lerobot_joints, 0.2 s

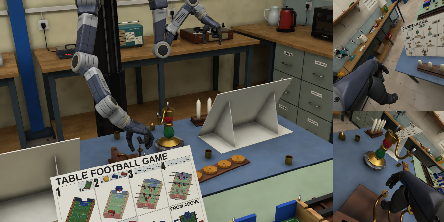R joints 44 38 -40 35 67 -71 -102, 502 -316 87, 1 3 -100, 41 91 3, 44, tips 15 17 125, 24 77 126, 6 76 125, -10 40 66, -22 39 59. L joints -11 12 68 134 8 -106 -28, 303 400 367, 1 0 -100, -88 -47 0, 43, tips 15 -7 124, 15 -87 126, 6 -44 74, -10 -40 66, -21 -39 60. Torso joints 834. Base. Camera 1548 -1180 811, -66 64 -39, 71 71 -3
{"right_j1.pos": 43.7, "right_j2.pos": 38.0, "right_j3.pos": -39.5, "right_j4.pos": 34.5, "right_j5.pos": 66.7, "right_j6.pos": -70.7, "right_j7.pos": -102.2, "right_grip.pos": 46, "right_thumb_x.pos": 15.1, "right_thumb_y.pos": 17.3, "right_thumb_z.pos": 124.8, "right_index_x.pos": 23.7, "right_index_y.pos": 76.8, "right_index_z.pos": 125.8, "right_middle_x.pos": 6.1, "right_middle_y.pos": 76.0, "right_middle_z.pos": 125.3, "right_ring_x.pos": -10.1, "right_ring_y.pos": 40.0, "right_ring_z.pos": 65.8, "right_little_x.pos": -21.7, "right_little_y.pos": 39.1, "right_little_z.pos": 59.2, "left_j1.pos": -10.8, "left_j2.pos": 12.1, "left_j3.pos": 68.2, "left_j4.pos": 134.1, "left_j5.pos": 8.1, "left_j6.pos": -106.2, "left_j7.pos": -27.5, "left_grip.pos": 45, "left_thumb_x.pos": 14.9, "left_thumb_y.pos": -7.2, "left_thumb_z.pos": 124.2, "left_index_x.pos": 14.9, "left_index_y.pos": -86.6, "left_index_z.pos": 125.8, "left_middle_x.pos": 6.2, "left_middle_y.pos": -43.6, "left_middle_z.pos": 74.2, "left_ring_x.pos": -9.8, "left_ring_y.pos": -40.3, "left_ring_z.pos": 66.3, "left_little_x.pos": -21.1, "left_little_y.pos": -38.8, "left_little_z.pos": 59.5, "t1.pos": 834.5, "forward.pos": 0.0, "left.pos": 0.0, "turn_left.pos": 0.0}

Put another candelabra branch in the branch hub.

{"right_j1.pos": 42.6, "right_j2.pos": 38.4, "right_j3.pos": -38.6, "right_j4.pos": 31.4, "right_j5.pos": 68.0, "right_j6.pos": -69.7, "right_j7.pos": -104.4, "right_grip.pos": 46, "right_thumb_x.pos": 15.1, "right_thumb_y.pos": 17.4, "right_thumb_z.pos": 124.8, "right_index_x.pos": 23.6, "right_index_y.pos": 76.1, "right_index_z.pos": 125.8, "right_middle_x.pos": 5.6, "right_middle_y.pos": 75.4, "right_middle_z.pos": 125.2, "right_ring_x.pos": -10.2, "right_ring_y.pos": 40.1, "right_ring_z.pos": 65.0, "right_little_x.pos": -21.5, "right_little_y.pos": 39.0, "right_little_z.pos": 59.3, "left_j1.pos": -10.8, "left_j2.pos": 12.0, "left_j3.pos": 68.2, "left_j4.pos": 134.2, "left_j5.pos": 8.2, "left_j6.pos": -106.2, "left_j7.pos": -27.5, "left_grip.pos": 45, "left_thumb_x.pos": 14.9, "left_thumb_y.pos": -6.9, "left_thumb_z.pos": 124.3, "left_index_x.pos": 14.9, "left_index_y.pos": -86.8, "left_index_z.pos": 125.8, "left_middle_x.pos": 6.2, "left_middle_y.pos": -43.6, "left_middle_z.pos": 74.3, "left_ring_x.pos": -9.9, "left_ring_y.pos": -40.3, "left_ring_z.pos": 66.3, "left_little_x.pos": -20.8, "left_little_y.pos": -38.9, "left_little_z.pos": 59.6, "t1.pos": 834.5, "forward.pos": -0.1, "left.pos": 0.0, "turn_left.pos": 0.0}
